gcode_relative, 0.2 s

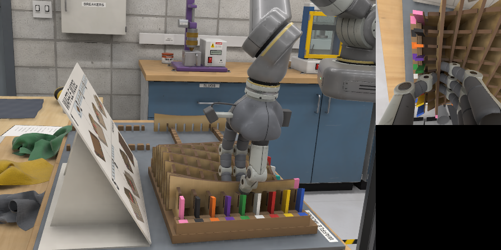R 325 546 98, 10 -8 -99, 41 -90 12, 0, tips 0 -13 175, 30 10 178, 0 10 178, -30 10 178. Base. Camera 275 1353 428, 20 -94 -27, -98 -21 5

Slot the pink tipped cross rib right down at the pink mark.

G91 G1 X0.1 Y-0.2 Z-1.4
M100 (thumb) 0.0 -7.1 4.6
M100 (index) 0.0 3.1 1.7
M100 (middle) 0.0 4.2 1.7
M100 (ring) 0.0 3.1 1.6
